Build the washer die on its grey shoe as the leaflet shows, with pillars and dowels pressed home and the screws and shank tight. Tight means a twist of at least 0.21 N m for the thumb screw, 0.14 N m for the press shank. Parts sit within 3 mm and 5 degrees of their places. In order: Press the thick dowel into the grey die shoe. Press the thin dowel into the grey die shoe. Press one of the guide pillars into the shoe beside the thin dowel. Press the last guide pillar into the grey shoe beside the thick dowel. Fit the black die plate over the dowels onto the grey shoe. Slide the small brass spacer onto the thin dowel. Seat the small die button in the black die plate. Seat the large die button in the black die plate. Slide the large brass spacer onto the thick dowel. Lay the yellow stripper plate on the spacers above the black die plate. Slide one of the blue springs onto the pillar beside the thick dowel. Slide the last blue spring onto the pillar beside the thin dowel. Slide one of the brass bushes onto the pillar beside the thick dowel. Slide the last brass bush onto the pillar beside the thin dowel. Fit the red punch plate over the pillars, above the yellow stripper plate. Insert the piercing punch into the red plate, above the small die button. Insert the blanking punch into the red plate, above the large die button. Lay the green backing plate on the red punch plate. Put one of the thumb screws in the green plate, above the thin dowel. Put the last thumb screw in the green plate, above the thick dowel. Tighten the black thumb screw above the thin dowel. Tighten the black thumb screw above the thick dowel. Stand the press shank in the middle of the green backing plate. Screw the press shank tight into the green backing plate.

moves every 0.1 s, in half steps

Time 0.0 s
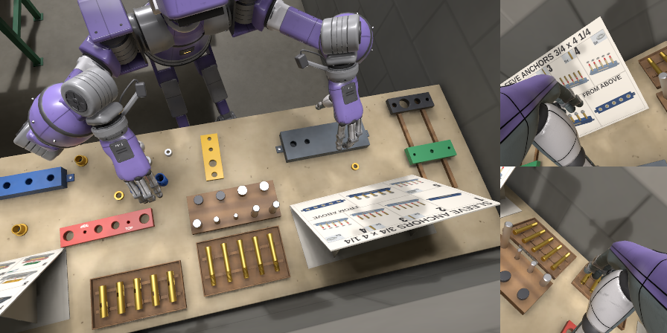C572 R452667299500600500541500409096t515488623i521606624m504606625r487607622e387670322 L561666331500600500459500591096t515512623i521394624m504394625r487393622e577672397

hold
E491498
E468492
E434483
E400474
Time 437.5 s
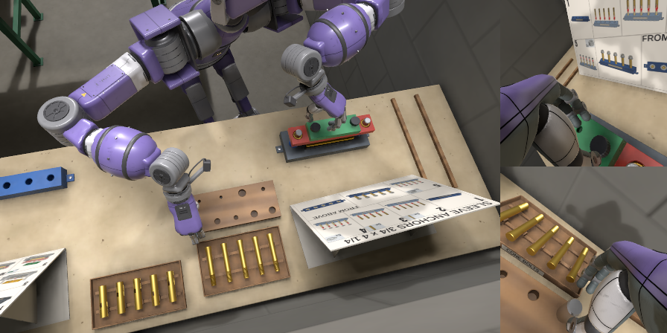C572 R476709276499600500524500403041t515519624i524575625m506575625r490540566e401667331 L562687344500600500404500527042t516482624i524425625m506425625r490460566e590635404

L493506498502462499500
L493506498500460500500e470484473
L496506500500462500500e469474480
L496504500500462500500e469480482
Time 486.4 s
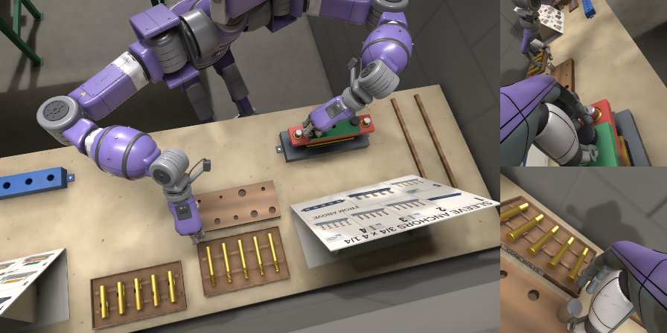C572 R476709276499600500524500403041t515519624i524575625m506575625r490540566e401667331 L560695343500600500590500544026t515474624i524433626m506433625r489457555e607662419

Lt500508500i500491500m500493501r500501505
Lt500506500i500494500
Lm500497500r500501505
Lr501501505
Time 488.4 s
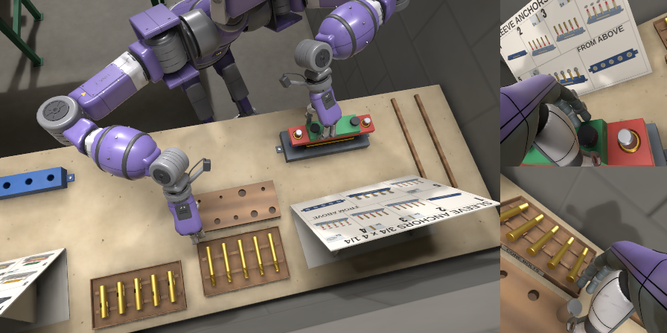C572 R476709276499600500524500403041t515519624i524575625m506575625r490540566e401667331 L560695344500600499434500575042t515482624i524425626m506425625r490460566e599641415

L500500500502404499500e444472423
L498500501502406499500e444480427
L498500501502406499500e446488433
L498502501502406499500e443482443
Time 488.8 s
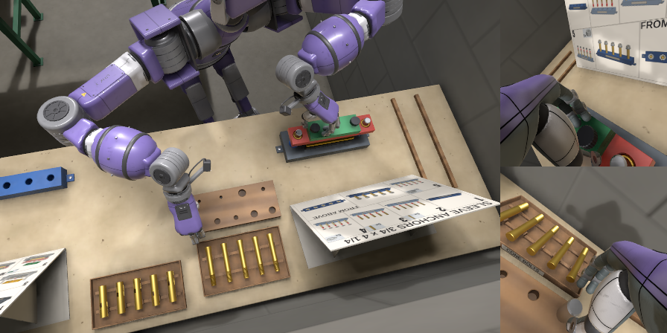C572 R476709276499600500524500403041t515519624i524575625m506575625r490540566e401667331 L560695344500600500402500518042t515482624i524425626m506425625r490460566e588636400

L500502500502406499500e439470453
L500500500502406499500e438468462
L500498500500412500500e453486467
L500500500500422500500e470504473
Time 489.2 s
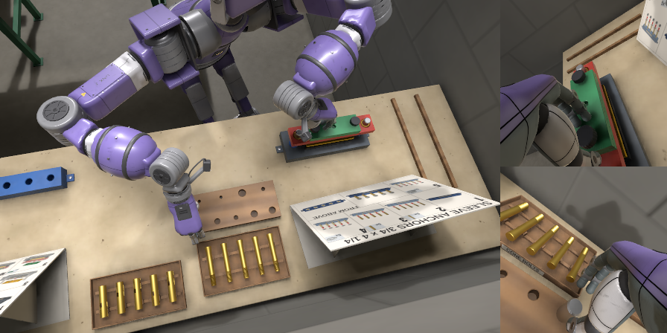C572 R476709276499600500524500403041t515519624i524575625m506575625r490540566e401667331 L560695344500600500411500455042t515482624i524425626m506425625r490460566e577631392

L500500500500436500500e475500480
L500502500500454500500e478492487
L498500501500476500500e485490495
hold
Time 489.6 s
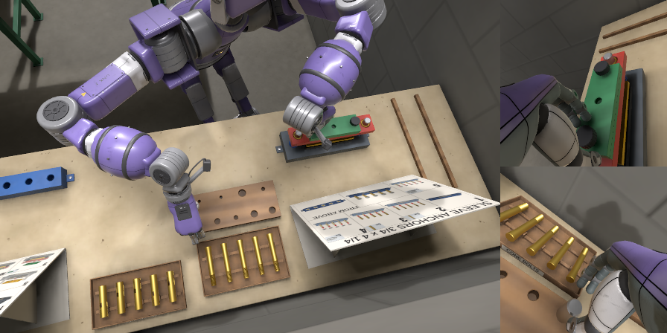C572 R476708276499600500524500403041t515519624i524575625m506575625r490540566e401667331 L560695344500600500432500426042t515482624i524425626m506425625r490460566e573631389

hold
hold
Lt500497500i500504500m500503500
Lt500495500i500506500m500505500
Li500506500m500505500
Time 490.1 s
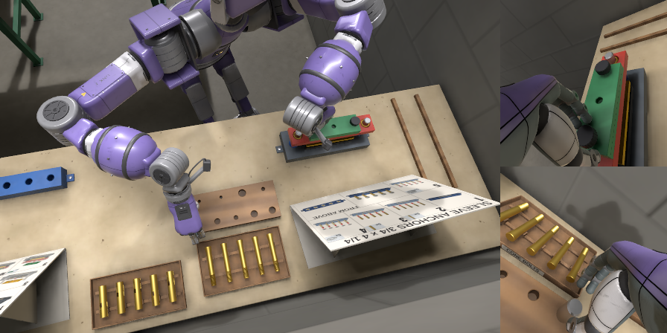C572 R476709276499600500524500403041t515519624i524575625m506575625r490540566e401667331 L560695344500600500432500426035t515479624i524429626m506428625r490460566e573631389

Lt500496500i500506500m500505500
Lt500496500i500506500m500505500
Li500506500m500505500
Lt500496500i500506500m500505500
